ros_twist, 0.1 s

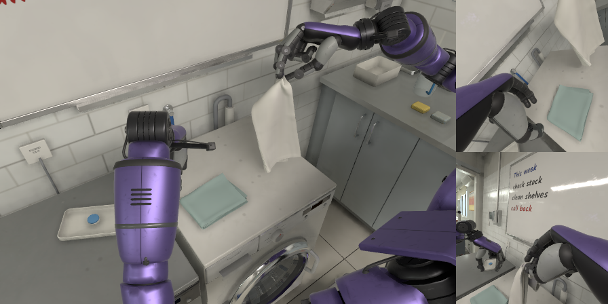R 689 106 418, 9 67 -74, 81 38 44, 0, tips 29 73 215, 41 99 219, 10 98 217, -17 75 98, -38 73 89. L 720 499 173, 0 0 -100, -86 50 1, 69, tips 26 -35 217, 42 -130 219, 11 -130 219, -17 -70 115, -38 -69 104. Camera 60 766 898, 61 -43 -67, -57 -82 1

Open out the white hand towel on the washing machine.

right_twist: {linear: {x: 0.000, y: 0.000, z: 0.000}, angular: {x: 0.00, y: 0.00, z: 0.00}}
right_gripper: {position: 0.000}
right_thumb: {thumb_x: 0.000, thumb_y: 0.000, thumb_z: 0.000}
right_index: {index_x: 0.000, index_y: 0.000, index_z: 0.000}
right_middle: {middle_x: 0.000, middle_y: 0.000, middle_z: 0.000}
right_ring: {ring_x: 0.000, ring_y: 0.000, ring_z: 0.000}
right_little: {little_x: 0.000, little_y: 0.000, little_z: 0.000}
left_twist: {linear: {x: 0.000, y: 0.000, z: 0.000}, angular: {x: 0.00, y: 0.00, z: 0.00}}
left_gripper: {position: 0.069}
left_thumb: {thumb_x: 0.000, thumb_y: 0.000, thumb_z: 0.000}
left_index: {index_x: 0.000, index_y: 0.000, index_z: 0.000}
left_middle: {middle_x: 0.000, middle_y: 0.000, middle_z: 0.000}
left_ring: {ring_x: 0.000, ring_y: 0.000, ring_z: 0.000}
left_little: {little_x: 0.000, little_y: 0.000, little_z: 0.000}
